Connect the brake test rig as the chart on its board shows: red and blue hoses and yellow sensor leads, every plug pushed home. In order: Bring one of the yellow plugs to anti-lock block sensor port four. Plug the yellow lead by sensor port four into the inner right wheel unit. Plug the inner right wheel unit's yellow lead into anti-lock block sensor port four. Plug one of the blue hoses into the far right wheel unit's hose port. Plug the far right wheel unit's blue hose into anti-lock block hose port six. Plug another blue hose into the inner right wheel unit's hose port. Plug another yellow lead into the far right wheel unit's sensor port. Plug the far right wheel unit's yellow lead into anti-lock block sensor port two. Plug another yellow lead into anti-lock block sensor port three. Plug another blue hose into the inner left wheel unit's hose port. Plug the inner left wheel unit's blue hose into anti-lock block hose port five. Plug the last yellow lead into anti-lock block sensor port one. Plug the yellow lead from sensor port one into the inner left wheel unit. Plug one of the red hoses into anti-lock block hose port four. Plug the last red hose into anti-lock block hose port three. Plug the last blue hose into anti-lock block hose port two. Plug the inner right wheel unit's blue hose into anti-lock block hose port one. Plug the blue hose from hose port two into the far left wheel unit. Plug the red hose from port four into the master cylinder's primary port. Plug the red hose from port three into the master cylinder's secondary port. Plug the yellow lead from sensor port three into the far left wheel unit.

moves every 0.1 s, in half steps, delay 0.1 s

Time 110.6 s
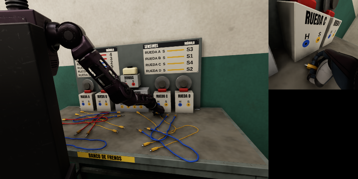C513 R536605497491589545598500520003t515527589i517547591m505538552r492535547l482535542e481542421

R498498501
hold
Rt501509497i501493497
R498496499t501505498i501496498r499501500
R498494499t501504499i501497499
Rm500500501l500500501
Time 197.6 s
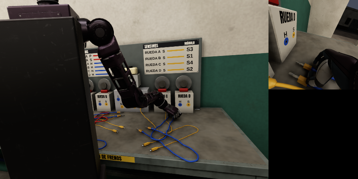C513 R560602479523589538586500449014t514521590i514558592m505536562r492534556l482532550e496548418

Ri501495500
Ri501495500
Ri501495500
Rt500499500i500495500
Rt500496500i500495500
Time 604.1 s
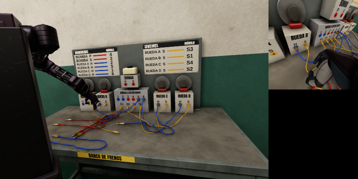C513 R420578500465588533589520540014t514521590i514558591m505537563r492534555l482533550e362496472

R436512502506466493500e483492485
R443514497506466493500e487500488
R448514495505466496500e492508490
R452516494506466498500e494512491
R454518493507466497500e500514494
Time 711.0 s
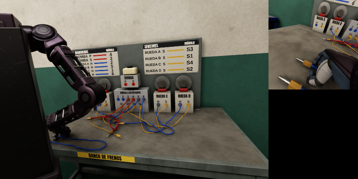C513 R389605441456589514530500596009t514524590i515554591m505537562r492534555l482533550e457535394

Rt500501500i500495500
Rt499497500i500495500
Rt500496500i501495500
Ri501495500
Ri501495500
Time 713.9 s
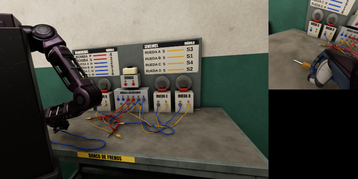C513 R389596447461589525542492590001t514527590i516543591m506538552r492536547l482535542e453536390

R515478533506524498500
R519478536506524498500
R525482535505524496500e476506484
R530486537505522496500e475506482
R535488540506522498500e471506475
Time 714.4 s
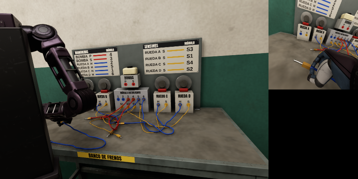C513 R394590455470588537560487579001t514527590i516543591m506538552r492536547l482535542e448538387

R539492538506522498500e475506482
R536496531504520498500
R529498523503514497500
R516498513502508499500
R505500507
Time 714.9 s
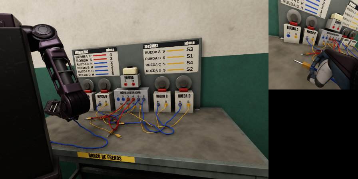C513 R404588464479587545572483567001t514527590i516543591m506538552r492536547l482535542e443540384

hold
hold
hold
R507496506499504498500
R516494513499510498500
R528492521502516499500
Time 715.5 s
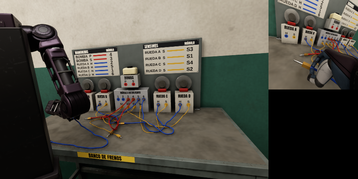C513 R405588465480587545573483566001t514527590i516543591m506538552r492536547l482535542e443540384

R537492526502518499500
R540490529501520497500
R538490530501522497500
R537490528501522497500
R540490529501522497500e476512503
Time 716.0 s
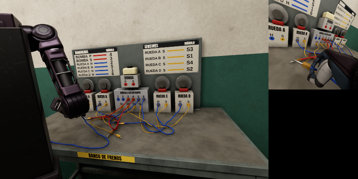C513 R414586471488586549583482553001t514527590i516543591m506538552r492536547l482535542e442541386

R544488528501522497500e478512505
R544488528502522499500
R543490526502522499500
R542492524501522497500
R542492524501522497500e480514515
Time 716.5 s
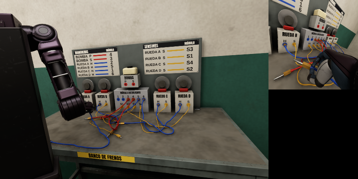C513 R426583478498586551591481536001t514527590i516543591m506538552r492536547l482535542e438544389

R541492522502520499500e470514512
R543494521500520500500e476514514
R545494521500520500500e477512518
R549494519500520500500e477512518
R550494517500518500500e484510519
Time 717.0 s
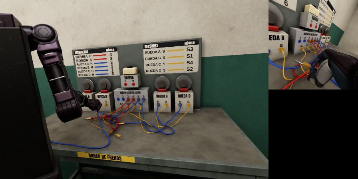C513 R438582483508586551596480519001t514527590i516543591m506538552r492536547l482535542e432548393

R548492517498518501500
R547492520498518501500e489510531
R547494520498518501500e480512532
R544496519500520500500e481512534
R543494521500520500500e481512538
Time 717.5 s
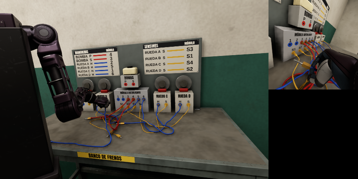C513 R451580488514586548598481504001t514527590i516543591m506538552r492536547l482535542e428550399

R544494523500518500500e477512544
R543496526499518503500e472510548
R542498528498518505500e472510554
R540500529498516505500e475506560
R539502532498516505500e478504563
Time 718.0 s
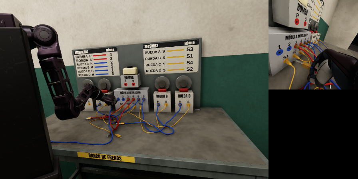C513 R462580494520587545598484488001t514527590i516543591m506538552r492536547l482535542e422553411

R537506537498518505500e488498567
R535508538498518505500e492496570
R527508534500514504500e490494560
R517506526500510504500e490494545
R507502512e495496524
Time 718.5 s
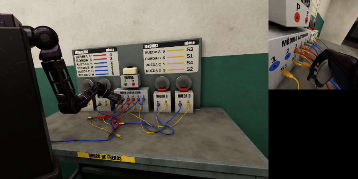C513 R471582503521589540596489475001t514527590i516543591m506538552r492536547l482535542e419553427

hold
hold
hold
hold
R499500503
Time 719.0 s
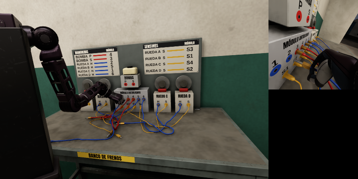C513 R473582504521589540596490473001t514527590i516543591m506538552r492536547l482535542e418552430

R500500504497500499500
R499498507
R499500509496502502500
R499500509
R500500504498502501500e491496515
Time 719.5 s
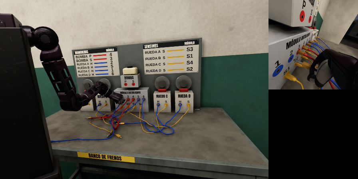C513 R473582506521590538595489472001t514527590i516543591m506538552r492536547l482535542e418552432

Re489498509
hold
hold
R500498500
hold
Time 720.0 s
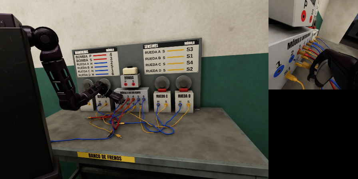C513 R473583506521590537595489472001t514527590i516543591m506538552r492536547l482535542e417551434

hold
hold
R496498502
hold
R499498503
hold
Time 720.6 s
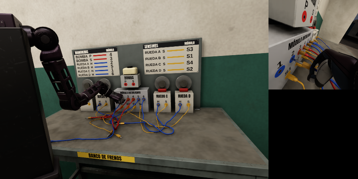C513 R473582507521590537595489472001t514527590i516543591m506538552r492536547l482535542e417551434

R499498503
R499500503
R499498503
R499498503
hold
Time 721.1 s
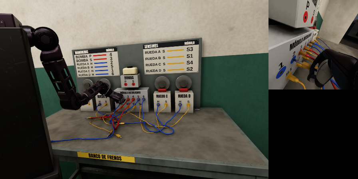C513 R473582508521590537595489472001t514527590i516543591m506538552r492536547l482535542e417551435

R499500503
hold
R499498503
R499498503
R499498503
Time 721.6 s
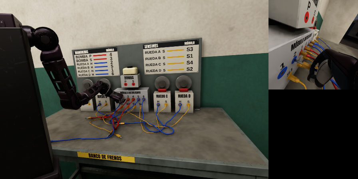C513 R473582509521590537595489472001t514527590i516543591m506538552r492536547l482535542e417551436

hold
R498498501
hold
hold
hold
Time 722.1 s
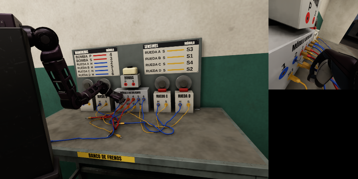C513 R473582509521590537595489472001t514527590i516543591m506538552r492536547l482535542e417551437

hold
hold
R499498498
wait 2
R499498498
R500498500502498499500
R499498503504498498500
R499498503504498498500
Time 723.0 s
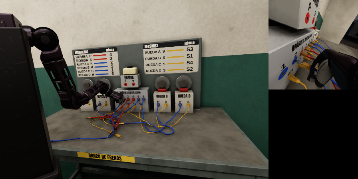C513 R474582509521590538595489472001t514527590i516543591m506538552r492536547l482535542e417551436

R498498501504498498500
R499498503504496498500
hold
R499498503
hold
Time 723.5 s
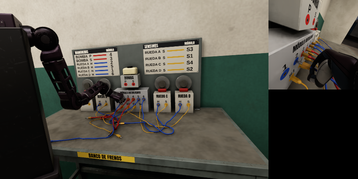C513 R474582510521589541596489474001t514527590i516543591m506538552r492536547l482535542e418551435

R499498503
R499498503
hold
hold
R500498506t502516492i503486491r499501500
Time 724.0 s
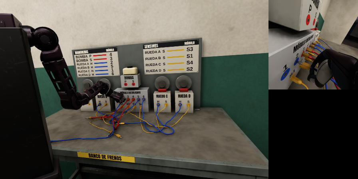C513 R474582510521589541596489474001t514527590i516543591m506538552r492536547l482535542e418551436

R500498511
R500498511
Ri503485489
hold
hold
